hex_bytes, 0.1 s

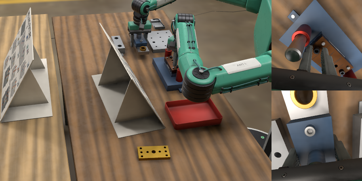R 62 930 1614, -1 100 0, -97 -1 -24, 56. L 233 870 1342, 0 100 0, -76 0 65, 19. Camera 958, 3 61 79, 100 -5 0

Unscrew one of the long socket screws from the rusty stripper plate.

8017FF8008008008009547FE7F98007F8808AA8D4B
